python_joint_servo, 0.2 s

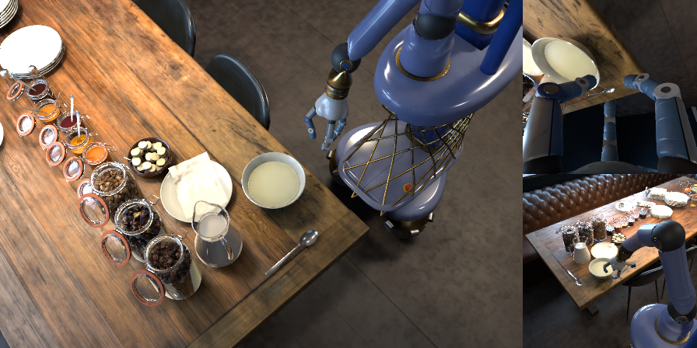R joints -37 17 -43 128 49 27 -155, 488 18 938, 35 13 -93, -33 94 0, 43, tips 0 -29 147, 26 15 147, -25 15 147. Torso joints 519. Camera 1063 543 2139, -27 -40 -87, -77 64 -6
arm.servo_j([-0.640, 0.292, -0.755, 2.242, 0.851, 0.465, -2.698])
arm.gripper.move(0.043)
arm.move_thumb(0.000, -0.029, 0.147)
arm.move_index(0.026, 0.015, 0.147)
arm.move_middle(-0.025, 0.015, 0.147)
torso.move(0.519)

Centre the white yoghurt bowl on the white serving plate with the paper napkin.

arm.servo_j([-0.530, 0.392, -0.766, 2.183, 1.050, 0.561, -2.685])
arm.move_thumb(0.000, -0.030, 0.147)
arm.move_index(0.025, 0.015, 0.147)
